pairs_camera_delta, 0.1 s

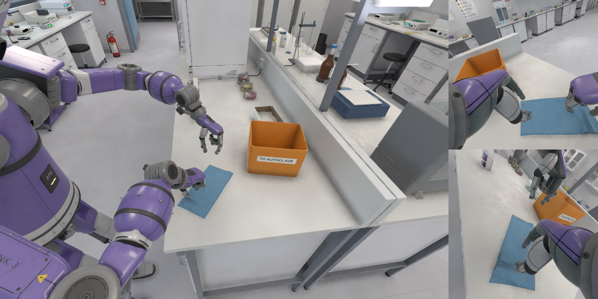R -115 149 743, -1 73 68, 64 -52 57, 22, tips 15 21 124, 15 72 125, 6 44 74, -10 40 66. L -51 4 790, -9 92 39, -98 -14 11, 16, tips 15 -25 124, 15 -69 125, 6 -43 75, -10 -40 67. Camera 673, 2 -74 -68

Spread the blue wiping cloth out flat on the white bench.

R: position x=-10 y=+7 z=+16 rotation rx=+0.0 ry=-1.5 rz=-1.3 grip=-1 thumb thumb_x=+0 thumb_y=+0 thumb_z=+0 index index_x=-1 index_y=+1 index_z=+1 middle middle_x=+0 middle_y=+0 middle_z=+0 ring ring_x=+0 ring_y=+0 ring_z=+0 | L: position x=+0 y=+0 z=+0 grip=+1 thumb thumb_x=-1 thumb_y=+0 thumb_z=+0 index index_x=+0 index_y=+0 index_z=+0 middle middle_x=+0 middle_y=+0 middle_z=+0 ring ring_x=+0 ring_y=+0 ring_z=+0
